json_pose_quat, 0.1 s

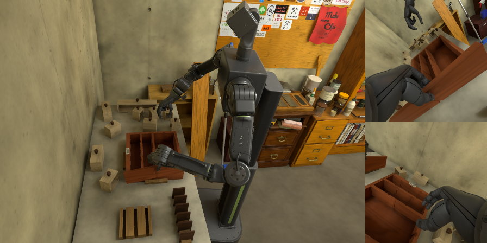R 390 -41 233, -5 25 -97, 98 19 0, 30, tips 12 18 105, 20 60 105, 5 61 105, -8 34 55, -18 33 50. L 397 283 173, 2 1 -100, -36 93 0, 7, tips 12 -26 105, 21 -45 106, 6 -47 106, -8 -36 47, -19 -35 42. Base. Camera 338 1079 1068, -3 -79 -61, -100 -2 9
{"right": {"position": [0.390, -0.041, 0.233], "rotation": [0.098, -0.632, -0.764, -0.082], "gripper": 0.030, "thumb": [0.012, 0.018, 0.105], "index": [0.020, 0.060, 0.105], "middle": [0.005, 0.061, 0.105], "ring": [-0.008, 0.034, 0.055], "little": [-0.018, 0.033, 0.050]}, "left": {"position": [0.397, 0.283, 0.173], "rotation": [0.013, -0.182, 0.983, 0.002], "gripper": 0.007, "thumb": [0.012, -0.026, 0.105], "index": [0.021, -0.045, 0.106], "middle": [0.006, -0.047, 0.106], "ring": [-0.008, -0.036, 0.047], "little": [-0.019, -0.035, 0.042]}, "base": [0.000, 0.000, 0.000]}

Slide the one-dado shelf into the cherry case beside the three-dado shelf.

{"right": {"thumb": [0.012, 0.017, 0.105]}, "left": {"position": [0.390, 0.248, 0.174], "rotation": [0.014, -0.035, 0.999, -0.006], "gripper": 0.000, "thumb": [0.015, -0.046, 0.099], "index": [0.017, -0.034, 0.101], "middle": [0.005, -0.039, 0.102], "little": [-0.018, -0.035, 0.043]}}
